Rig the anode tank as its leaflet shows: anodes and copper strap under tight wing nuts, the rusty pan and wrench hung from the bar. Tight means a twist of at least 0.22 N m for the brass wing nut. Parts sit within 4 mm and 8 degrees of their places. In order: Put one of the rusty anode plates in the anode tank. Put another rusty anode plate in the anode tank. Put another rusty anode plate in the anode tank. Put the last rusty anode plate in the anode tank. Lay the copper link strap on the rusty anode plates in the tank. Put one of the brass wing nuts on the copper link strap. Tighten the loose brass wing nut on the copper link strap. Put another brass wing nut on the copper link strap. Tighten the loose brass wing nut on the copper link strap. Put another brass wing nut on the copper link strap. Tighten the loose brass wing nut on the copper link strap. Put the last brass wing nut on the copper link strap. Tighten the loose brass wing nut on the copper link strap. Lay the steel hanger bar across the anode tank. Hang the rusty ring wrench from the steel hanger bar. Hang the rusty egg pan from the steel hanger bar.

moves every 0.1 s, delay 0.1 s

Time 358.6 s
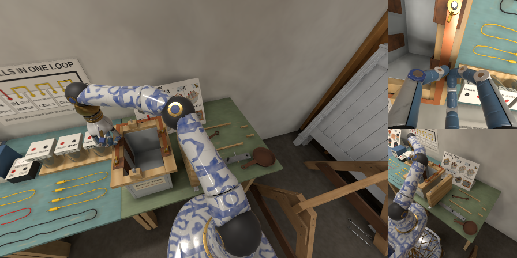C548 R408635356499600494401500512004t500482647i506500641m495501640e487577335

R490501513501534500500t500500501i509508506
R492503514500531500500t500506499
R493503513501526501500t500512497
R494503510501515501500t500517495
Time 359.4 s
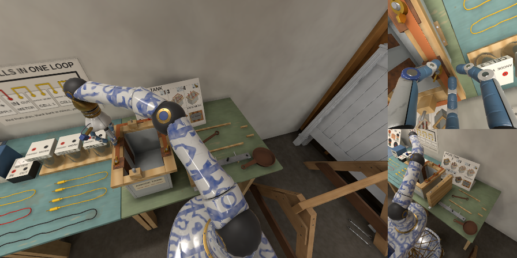C548 R406634361497600494418501558028t500467651i515508647m485508646e481579332

R496503508501506502500t500534487
R496502511501513502500t500535485
R495502512502512501500t500537484
R494502510502506501500t500539482
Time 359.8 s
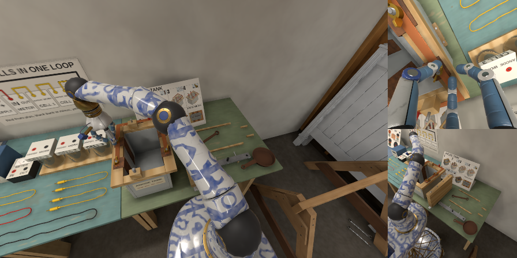C548 R407634362497600495427501568027t500469650i515508647m485508646e481579332

Rt500540481
Rt500541480
Rt500539480i502501500m498501500
R497502504t500534480i507504500m493504500
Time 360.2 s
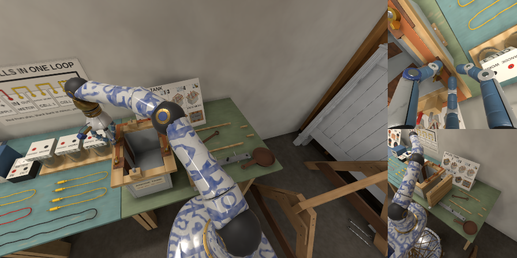C548 R407634362497600495428501569026t500471650i515508647m485509646e481579332

R500502498t500530482i509506500m491505500
R500501497t500526483
R498499500t500522486
Rt500519488
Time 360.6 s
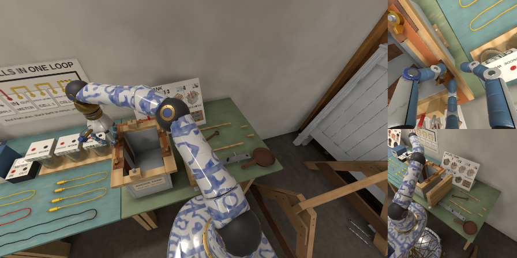C548 R409635359496600496428500569034t500479644i523514647m477513647e485576332

Rt500517490
Rt500513494i499499500m501500500
R496489503t500503500i496498499m504498499
R496478503t500503500i492495497m508495497
R500466502t500498501i500499500m501500500e497495494
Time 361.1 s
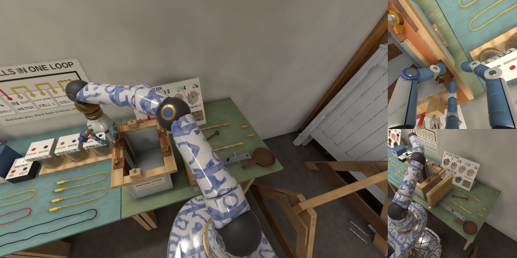C548 R409634359496600496428499569035t500476645i523513647m477513646e485576332

R507457500t500497501i502501501m498501501
R523461499
R540474499
R556487502
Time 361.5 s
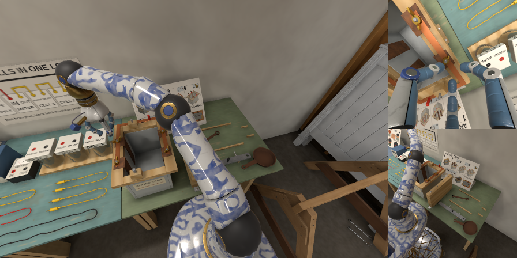C548 R415617359495600497428499569035t500475647i522513647m478513646e493567330

R566494502e566472503
R570497502e567476498
R569498503e563478491
R568499502499499499500e558480485
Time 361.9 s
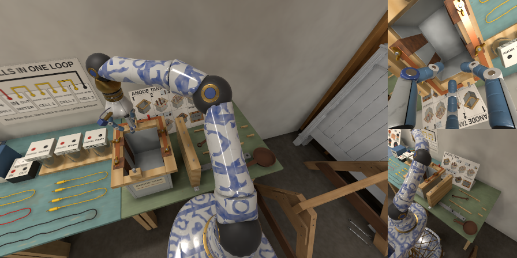C548 R441614360495600497428498569035t500474647i522513647m478513646e521555329

R568500500e555483480
R569501501e553487477
R569501503e551491476
R570500504e548494475
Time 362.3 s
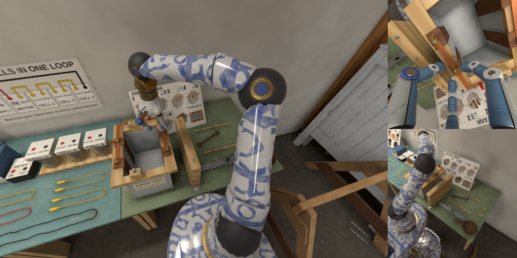C548 R470614361495600498427498569035t500474647i522513647m478513646e544549319

R571499503e547498473
R571499503e545502473
R571499504e543506474
R570500503e541508474
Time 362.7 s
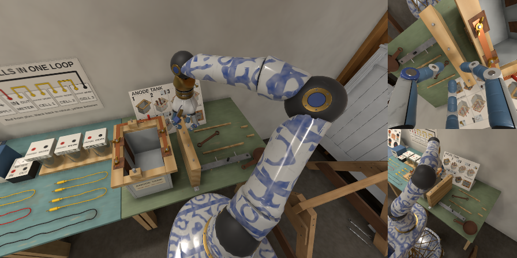C548 R499614363495600497427498569035t500474647i522513647m478513646e564549307

R570501501e539511473
R569503500500499498500e535513473
R567505501e531514475
R557512501e526514481
